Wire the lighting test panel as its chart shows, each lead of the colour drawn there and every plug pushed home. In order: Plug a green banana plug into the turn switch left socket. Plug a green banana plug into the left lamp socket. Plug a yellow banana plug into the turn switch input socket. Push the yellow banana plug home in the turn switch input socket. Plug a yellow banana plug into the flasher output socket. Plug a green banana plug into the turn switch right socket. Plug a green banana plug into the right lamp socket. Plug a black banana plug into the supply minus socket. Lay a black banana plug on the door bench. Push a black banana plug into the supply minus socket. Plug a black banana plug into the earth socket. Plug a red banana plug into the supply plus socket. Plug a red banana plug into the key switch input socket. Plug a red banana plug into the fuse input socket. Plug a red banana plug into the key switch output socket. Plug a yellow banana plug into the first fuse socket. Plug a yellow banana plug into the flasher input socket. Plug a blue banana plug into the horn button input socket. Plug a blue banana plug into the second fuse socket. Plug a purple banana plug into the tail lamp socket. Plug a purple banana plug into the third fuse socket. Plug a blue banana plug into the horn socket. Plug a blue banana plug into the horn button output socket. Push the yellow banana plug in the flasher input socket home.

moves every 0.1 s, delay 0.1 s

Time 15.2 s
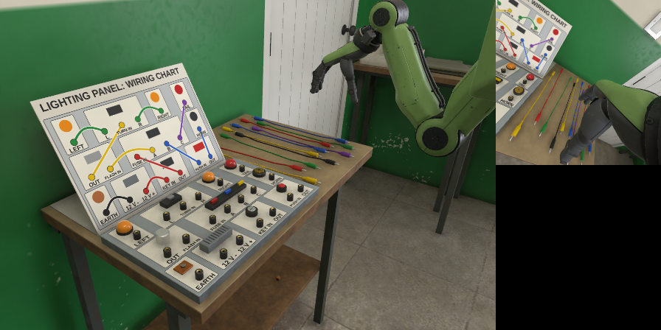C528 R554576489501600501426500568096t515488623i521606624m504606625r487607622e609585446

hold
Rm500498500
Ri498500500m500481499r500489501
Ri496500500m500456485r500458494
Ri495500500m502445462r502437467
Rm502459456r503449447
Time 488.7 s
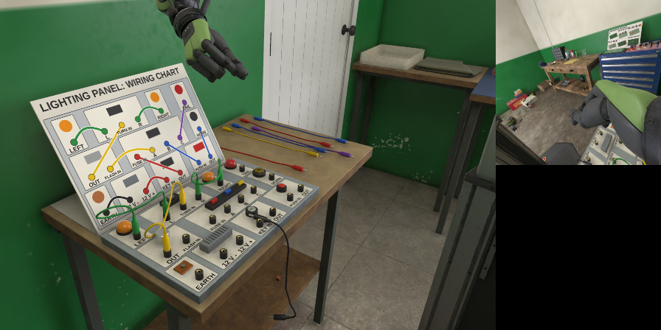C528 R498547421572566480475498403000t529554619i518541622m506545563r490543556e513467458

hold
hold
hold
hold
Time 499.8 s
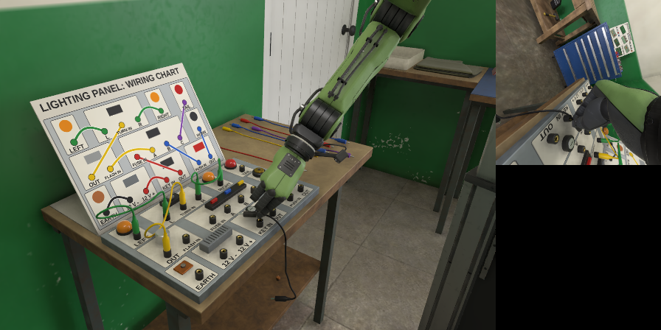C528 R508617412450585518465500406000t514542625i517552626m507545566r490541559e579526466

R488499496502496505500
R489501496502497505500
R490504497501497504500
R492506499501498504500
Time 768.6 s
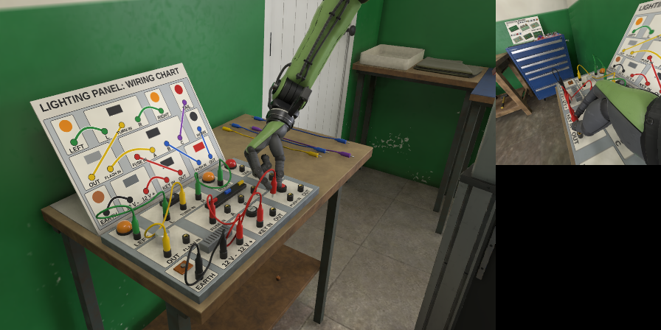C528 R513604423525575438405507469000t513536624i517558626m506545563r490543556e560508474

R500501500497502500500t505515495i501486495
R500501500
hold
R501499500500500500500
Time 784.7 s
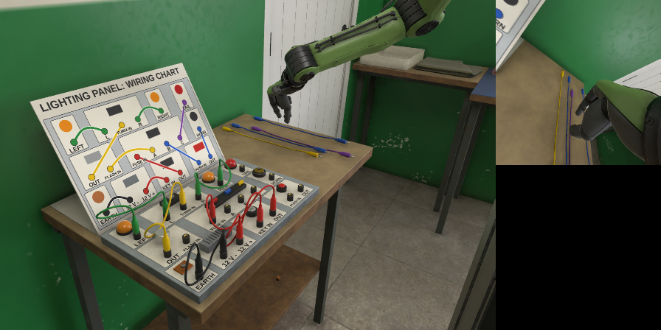C528 R524601512525594523451492587011t515528625i515566626m507544574r490540566e597527483

R502496508502517492500
R503495507501517492500
R503493506501517491500
R504493505500517491500
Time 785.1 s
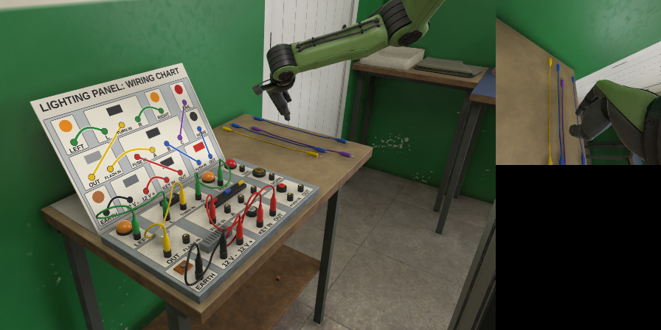C528 R526600516540590517473494596011t515528625i515566626m507544574r490540566e587531478

R505493504500517491500
R506493503499517491500
R507493502499517492500
R508494501498516492500
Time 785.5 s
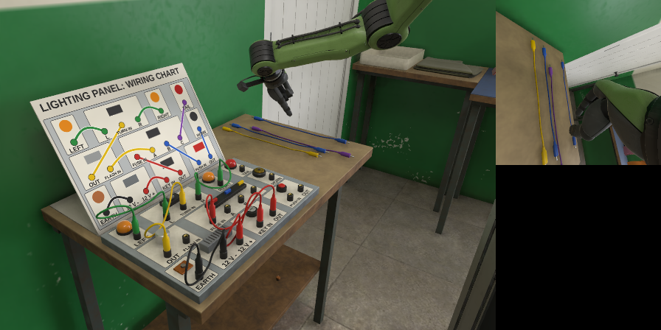C528 R529597517554584504498497600011t515528625i515566626m507544574r490540566e576532475

R509494501497516491500
R510495500497516491500
R512496498497516491500
R514497496496516491500
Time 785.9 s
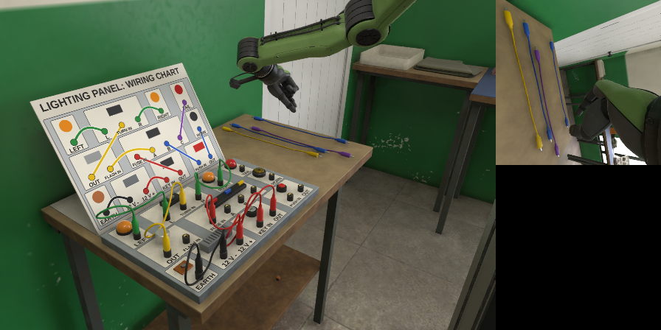C528 R533595517563577486522500598011t515528625i515566626m507544574r490540566e564529472

R515497494496517491500
R517498492496516492500
R518499491496514492500
R518500491496513493500
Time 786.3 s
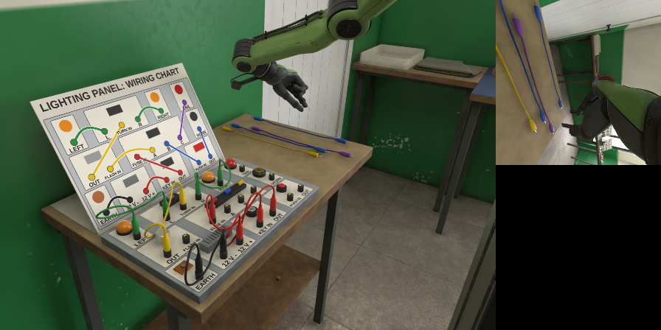C528 R541594514566567466545501589011t515528625i515566626m507544574r490540566e554525470

R516500491496511495500
R513501492497508496500
R509501494498504497500
R505500496499502498500
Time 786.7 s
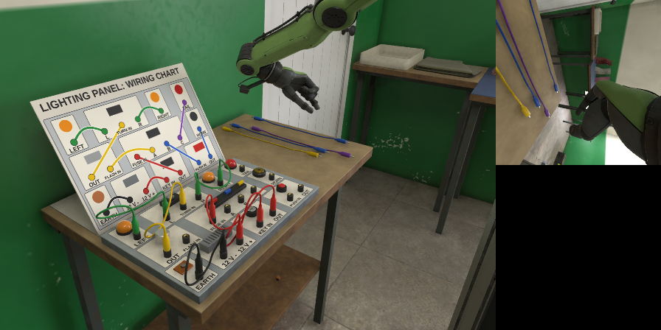C528 R548594510564559451559502580011t515528625i515566626m507544574r490540566e547520469

hold
R500500499
R500500499
hold
hold
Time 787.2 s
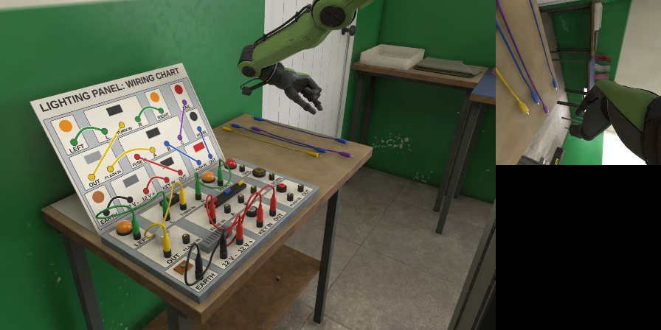C528 R549594508565557449561501579011t515528625i515566626m507544574r490540566e547520469

R500504500e499504500
R500512500e499512500
R500520500e499518500
R500526500e499522499
R500528500e499523499
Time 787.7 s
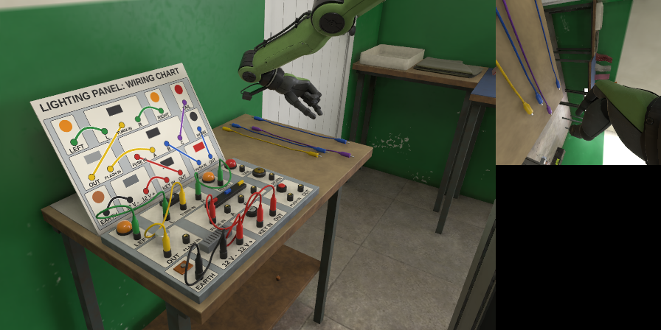C528 R549599508564557449561502579011t515528625i515566626m507544574r490540566e547524469

R499525500e500522500
R499523501e500522500
R499522501500501499500e500522500
R499519501e500522501
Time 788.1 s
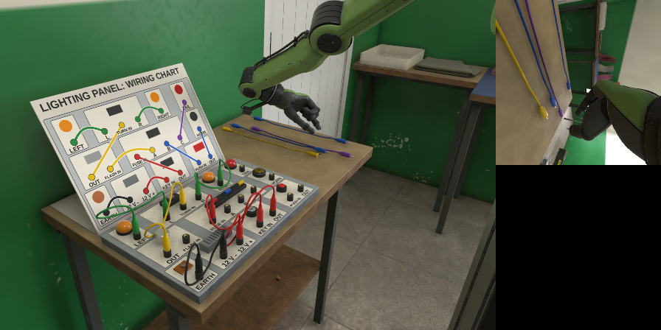C528 R549610508564558450561502579011t515528625i515566626m507544574r490540566e546535468

R499511501e501516501
hold
hold
hold
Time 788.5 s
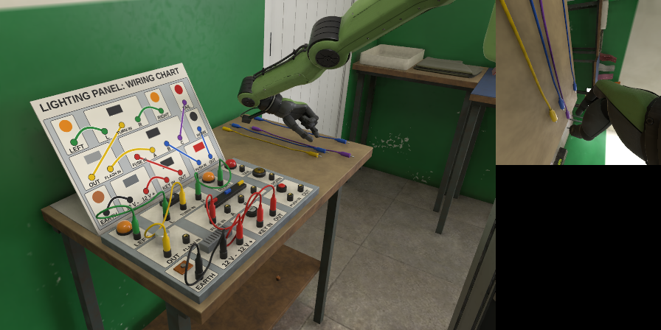C528 R549615509564557449561501579011t515528625i515566626m507544574r490540566e547541469

hold
hold
R500503499501500501500
R500506499502499502500
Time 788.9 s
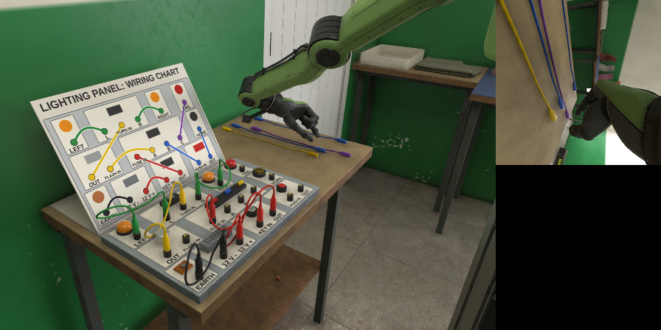C528 R549615508564557449561501579011t515528625i515566626m507544574r490540566e547541469

R500511499503499503500
R500515499504499504500
R500517499504499504500
R500516499504500504500
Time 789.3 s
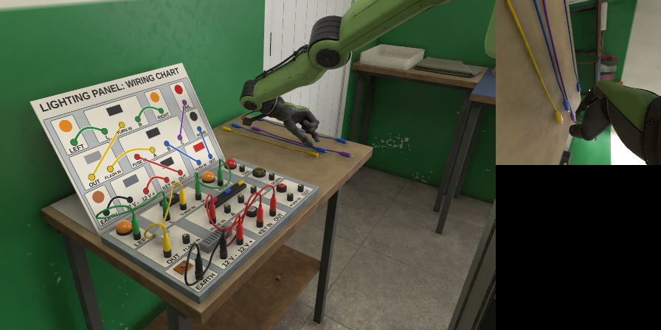C528 R549620508562562452560501580011t515528625i515566626m507544574r490540566e546541468

R500514500503500504500
R500512500503500503500
R500510500502500503500
R500508500502500502500
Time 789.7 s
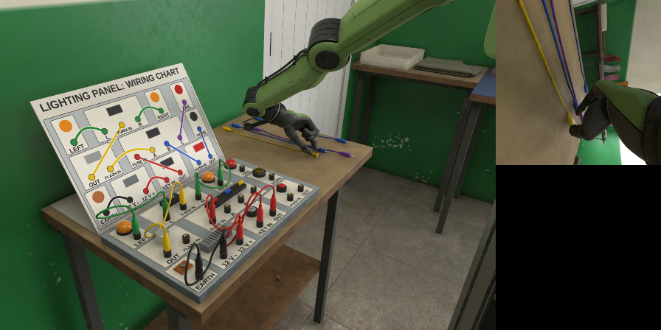C528 R549626508559568456560500580011t515528625i515566626m507544574r490540566e546542466

R500505500
R500503499501499501500
hold
Rt501500500
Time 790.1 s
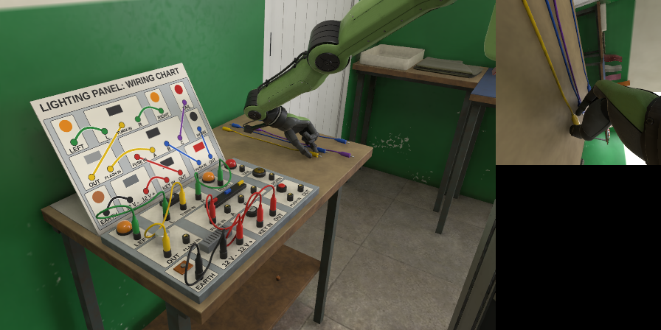C528 R549628508558570457560499580011t514528624i515566626m507544574r490540566e546543466

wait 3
R500502499t501504500i501494500
Rt501505500
Ri501493500
Rt500505500i501491499
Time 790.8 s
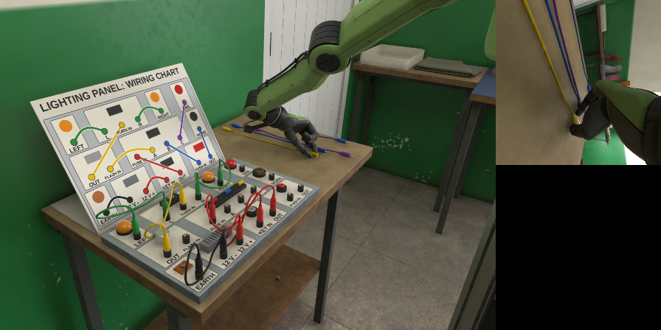C528 R549628509558570458560499580009t514531624i515565626m507544574r490540566e546543466

Rt500505500i501490499
Ri501489499
R500503498t501505500i502489499
Rt501501500i502491498
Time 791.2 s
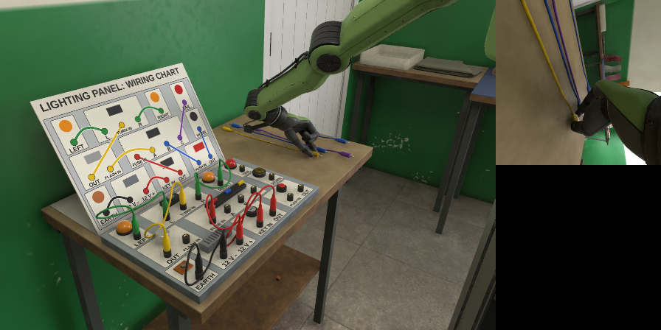C528 R549628509558570458560499580002t514536625i515562627m507544574r490540566e546543466

Rt501512496i503482494m500500499r500500499
Rt503522491i505474489m500500497r500500497
Rt505531486i506470485
Rm500500497r500500497
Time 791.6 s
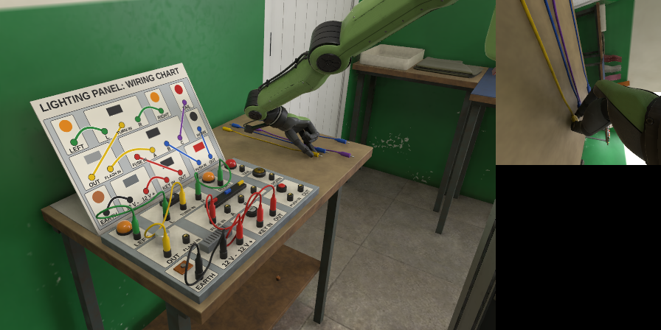C528 R549628509558570458560499580000t514535625i516557627m507544573r490540565e546543466

Rt505530487i507466484m500500497r500500497
Rt504529487m500500497
Rm500500497r500500497
hold
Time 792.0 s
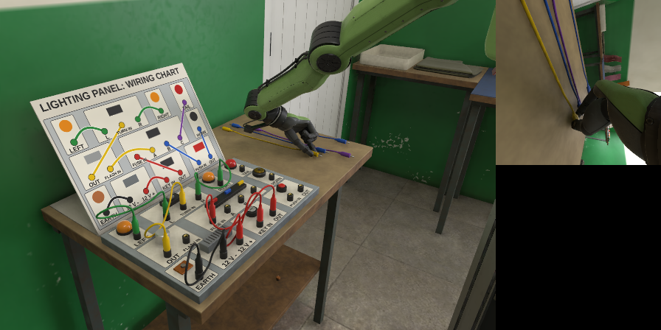C528 R549628509558570458560499580000t515538624i515559627m507544569r490540561e546543466

Ri507465483m500500497r500501497
hold
R500501498
R499499499499501500500m500501498r500501498
R499495499499502499500
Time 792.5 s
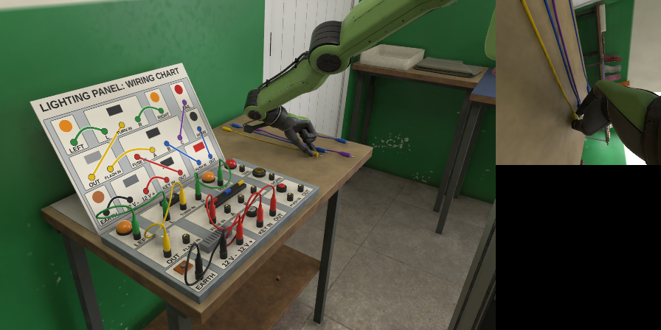C528 R549628509558570458559499580000t514538624i515559627m507544565r490541558e546543466

R499491501499503499500t503521492i505472489m500501498r500501499
R499487502499504499500t502514495i503480493r500501499
R500486501499504498500t503514495
R499488501t503515495i503481493
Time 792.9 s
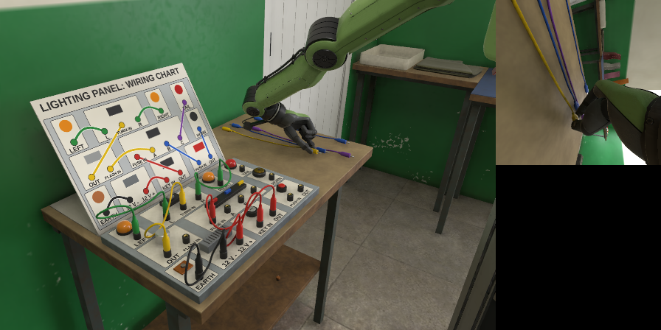C528 R548625509557568454563499578000t514537624i515558627m507545563r490542556e544541467

R499493501500501499500
hold
R501499499
R501499499500500500500
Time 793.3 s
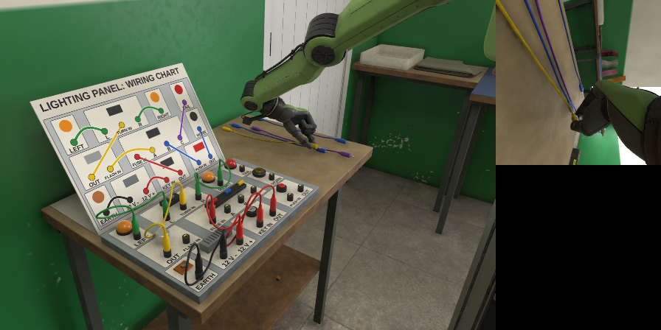C528 R548621509557567453565498576001t515535625i516557627m507545563r490543555e544540468

hold
hold
Rt502518494i503483494
R499498500
R500493500e499493500
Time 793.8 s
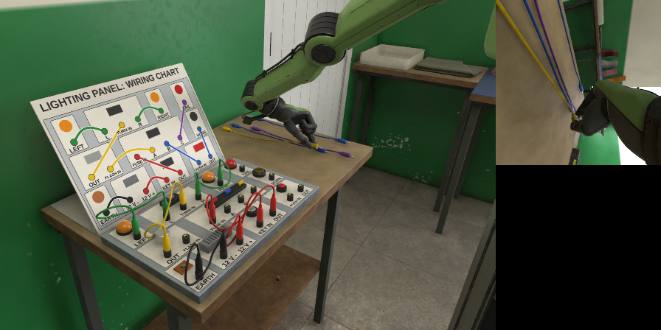C528 R548621509557567453565498576001t515535625i516557627m507545563r490543555e544539468

R500485500e499484500
R501477499e499478500
R501472499e499476501
R501472499e500476501
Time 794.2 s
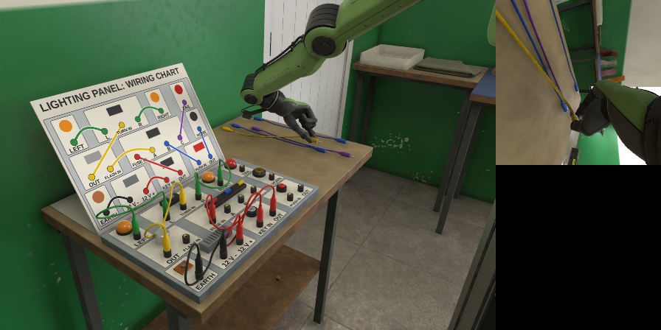C528 R548615509557567452565498576001t515536625i516558627m507545563r490543555e544534468

R501474499e499476501
R501475499e499477500
R501476499e499477500
R501477499e499477500
